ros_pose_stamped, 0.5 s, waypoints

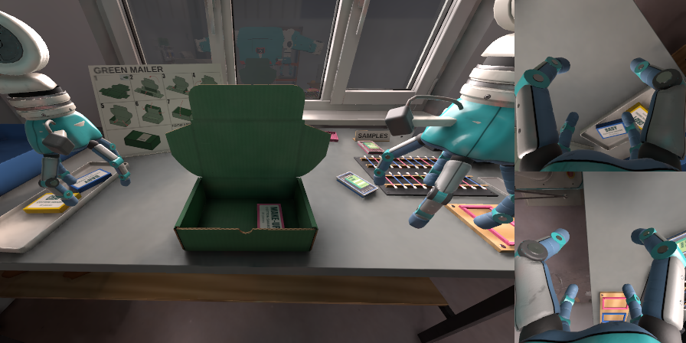R 340 -235 877, 0 -1 -100, 70 -72 1, 97, tips 0 -55 123, 55 0 123, 0 55 123, -55 0 123. L 428 312 838, 0 -1 -100, -100 4 0, 95, tips 0 54 123, 54 0 123, 0 -54 123, -54 0 123. Base. Head 0 35. Camera 164 0 1042, 82 0 -57, 0 -100 0
right_pose: {position: {x: 0.3397, y: -0.2351, z: 0.8771}, orientation: {x: 0.927, y: 0.376, z: 0.000, w: 0.003}}
right_gripper: {position: 0.0971}
right_thumb: {thumb_x: 0.0000, thumb_y: -0.0553, thumb_z: 0.1232}
right_index: {index_x: 0.0552, index_y: 0.0000, index_z: 0.1231}
right_middle: {middle_x: 0.0000, middle_y: 0.0552, middle_z: 0.1232}
right_ring: {ring_x: -0.0553, ring_y: 0.0000, ring_z: 0.1230}
left_pose: {position: {x: 0.4283, y: 0.3116, z: 0.8379}, orientation: {x: 0.692, y: -0.722, z: 0.002, w: 0.004}}
left_gripper: {position: 0.0948}
left_thumb: {thumb_x: 0.0000, thumb_y: 0.0542, thumb_z: 0.1232}
left_index: {index_x: 0.0543, index_y: 0.0000, index_z: 0.1231}
left_middle: {middle_x: 0.0000, middle_y: -0.0540, middle_z: 0.1230}
left_ring: {ring_x: -0.0535, ring_y: 0.0000, ring_z: 0.1234}
base: {forward: 0.0000, left: 0.0000, turn_left: 0.000}
head: {pan: -0.001, tilt: 0.611}

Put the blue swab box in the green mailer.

right_pose: {position: {x: 0.3402, y: -0.2353, z: 0.8769}, orientation: {x: 0.927, y: 0.376, z: 0.000, w: 0.003}}
right_gripper: {position: 0.0976}
right_thumb: {thumb_x: 0.0000, thumb_y: -0.0555, thumb_z: 0.1232}
right_index: {index_x: 0.0555, index_y: 0.0000, index_z: 0.1231}
right_middle: {middle_x: 0.0000, middle_y: 0.0555, middle_z: 0.1232}
right_ring: {ring_x: -0.0557, ring_y: 0.0000, ring_z: 0.1230}
left_pose: {position: {x: 0.5395, y: 0.4671, z: 0.8327}, orientation: {x: 0.845, y: -0.534, z: -0.003, w: 0.000}}
left_gripper: {position: 0.0950}
left_thumb: {thumb_x: 0.0000, thumb_y: 0.0541, thumb_z: 0.1233}
left_index: {index_x: 0.0546, index_y: 0.0000, index_z: 0.1230}
left_middle: {middle_x: 0.0000, middle_y: -0.0538, middle_z: 0.1233}
left_ring: {ring_x: -0.0539, ring_y: 0.0000, ring_z: 0.1233}
base: {forward: 0.0002, left: 0.0000, turn_left: 0.000}
